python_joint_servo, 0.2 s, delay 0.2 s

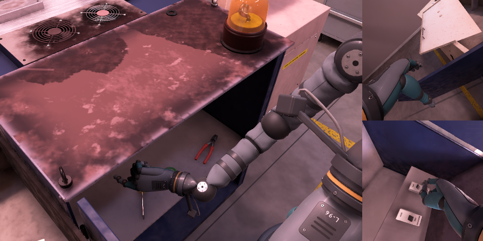R joints 6 23 -5 60 -69 -58 35, 390 -538 752, -24 -94 -24, 96 -27 9, 0, tips 32 78 94, 29 110 122, 5 40 64, -10 38 59, -22 37 55. L joints 97 -3 -66 69 52 -99 62, 523 -82 1115, 0 0 -100, -100 0 0, 96, tips 15 12 123, 21 -106 124, 4 -106 125, -13 -107 122, -28 -104 102. Torso joints 727. Camera 723 -74 1529, -52 -47 -72, -70 71 5
right.servo_j([0.107, 0.399, -0.080, 1.055, -1.213, -1.020, 0.605])
right.gripper.move(0.000)
right.move_thumb(0.032, 0.078, 0.094)
right.move_index(0.029, 0.110, 0.122)
right.move_middle(0.005, 0.040, 0.064)
right.move_ring(-0.010, 0.038, 0.059)
right.move_little(-0.022, 0.037, 0.055)
left.servo_j([1.688, -0.055, -1.154, 1.196, 0.908, -1.736, 1.081])
left.gripper.move(0.096)
left.move_thumb(0.015, 0.012, 0.123)
left.move_index(0.021, -0.106, 0.124)
left.move_middle(0.004, -0.106, 0.125)
left.move_ring(-0.013, -0.107, 0.122)
left.move_little(-0.028, -0.104, 0.102)
torso.move(0.727)

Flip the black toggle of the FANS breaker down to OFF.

right.servo_j([0.126, 0.239, -0.163, 1.074, -1.308, -1.176, 0.592])
right.move_thumb(0.032, 0.079, 0.095)
right.move_index(0.028, 0.110, 0.122)
right.move_ring(-0.010, 0.037, 0.059)
right.move_little(-0.021, 0.037, 0.055)
left.servo_j([1.688, -0.057, -1.155, 1.194, 0.908, -1.736, 1.081])
